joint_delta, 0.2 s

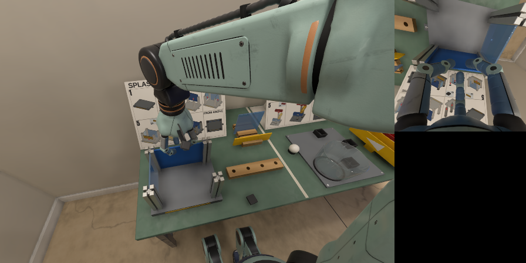R joints -32 -3 103 -6 70 -36, 341 195 203, 0 1 -100, 35 94 1, 24, tips 0 -20 147, 17 10 147, -18 10 147. Torso joints 145. Base. Head -12 48. Camera 61 194 574, 65 -14 -74, -21 -98 0

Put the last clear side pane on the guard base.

R552491508502497515501i500500500m500500500 E501500
